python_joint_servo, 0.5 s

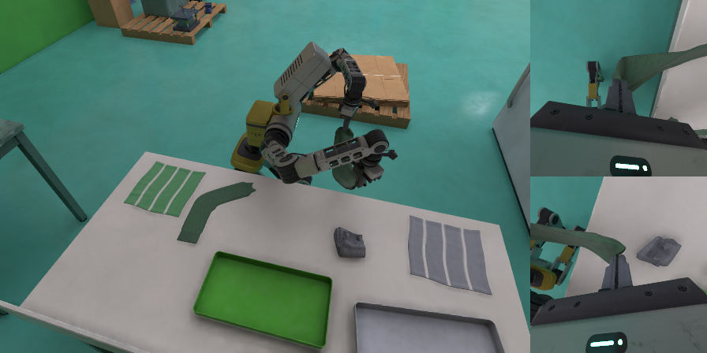R joints 141 54 -115 76 -63 115 -21, 419 -372 992, -4 4 -100, 67 -74 -5, 2. L joints 138 4 -97 80 -42 93 -118, 336 -59 993, -1 -5 -100, -24 -97 5, 2. Torso joints 182. Base. Camera 295 -1164 1822, -19 65 -74, 96 28 0
right.servo_j([2.459, 0.945, -2.011, 1.324, -1.106, 2.005, -0.366])
right.gripper.move(0.002)
left.servo_j([2.402, 0.071, -1.685, 1.388, -0.726, 1.632, -2.063])
left.gripper.move(0.002)
torso.move(0.182)
base.move(0.000, 0.000, 0.000)

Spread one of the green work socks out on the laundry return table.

right.servo_j([2.461, 0.949, -2.010, 1.325, -1.106, 2.007, -0.369])
right.gripper.move(0.000)
left.servo_j([2.402, 0.068, -1.685, 1.384, -0.725, 1.633, -2.062])
left.gripper.move(0.000)
base.move(-0.002, 0.000, 0.010)
